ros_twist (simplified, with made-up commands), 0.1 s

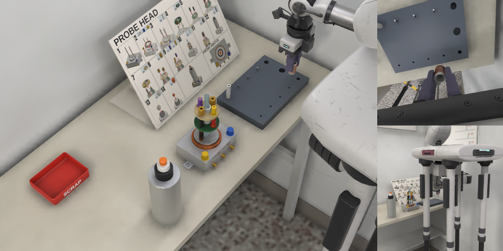R 569 -280 132, 0 0 -100, 11 -99 0, 20. Base. Camera -97 766 1258, 48 -45 -76, -70 -72 -1

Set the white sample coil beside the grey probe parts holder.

twist: {linear: {x: -0.002, y: -0.064, z: -0.180}, angular: {x: 0.00, y: 0.00, z: 0.00}}
gripper: {position: 0.015}
cmd_vel: {linear: {x: 0.000, y: 0.000}, angular: {z: 0.00}}
